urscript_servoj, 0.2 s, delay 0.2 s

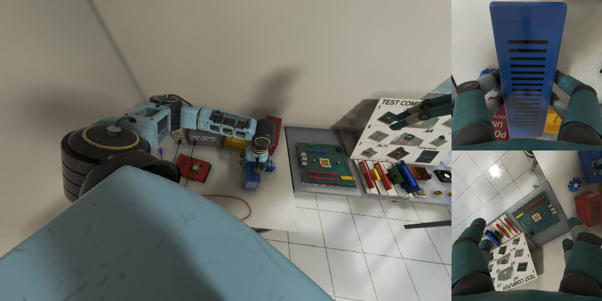R joints 94 27 -66 69 -96 115 132, 554 -174 426, 0 0 -100, 0 100 0, 112, tips 19 -66 131, 19 66 131, -19 66 131, -19 -66 131. L joints 52 43 -77 108 59 -85 7, 409 144 97, 0 0 -100, -56 83 0, 51, tips 19 34 131, 19 -33 131, -19 -33 131, -19 34 131. Torso joints 803. Base. Head 40 58. Camera 108 44 688, 40 34 -85, 64 -77 0
servoj([1.6447, 0.4666, -1.1579, 1.2010, -1.6764, 2.0096, 2.2954]) # right
rq_move(0) # right
set_thumb([0.019, -0.066, 0.131]) # right
set_index([0.019, 0.066, 0.131]) # right
set_middle([-0.019, 0.066, 0.131]) # right
set_ring([-0.019, -0.066, 0.131]) # right
servoj([0.9037, 0.7439, -1.3502, 1.8770, 1.0318, -1.4841, 0.1253]) # left
rq_move(138) # left
set_thumb([0.019, 0.034, 0.131]) # left
set_index([0.019, -0.033, 0.131]) # left
set_middle([-0.019, -0.033, 0.131]) # left
set_ring([-0.019, 0.034, 0.131]) # left
set_torso([0.803])
set_base([0.000, 0.000, 0.0000])
set_head([0.6981, 1.0128])

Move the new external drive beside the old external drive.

servoj([1.6434, 0.4723, -1.1558, 1.2124, -1.6740, 2.0109, 2.3011]) # right
servoj([0.9369, 0.7645, -1.3182, 1.9419, 1.0738, -1.5447, 0.1485]) # left
rq_move(177) # left
set_thumb([0.019, 0.006, 0.122]) # left
set_index([0.019, 0.007, 0.115]) # left
set_middle([-0.019, 0.007, 0.114]) # left
set_ring([-0.019, -0.007, 0.115]) # left
set_base([0.000, 0.000, 0.0001])
